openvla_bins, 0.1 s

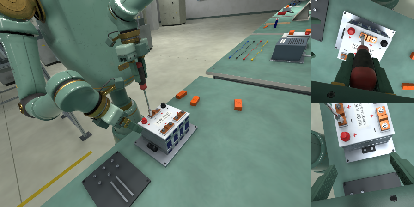R -89 66 468, 47 45 76, 72 30 -62, 94. L -52 -99 510, 20 83 52, 56 -53 63, 30. Base. Camera 504, -15 -81 -57

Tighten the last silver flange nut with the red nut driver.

128 128 128 128 128 128 218 127 128 128 137 164 150 46 128 128 128
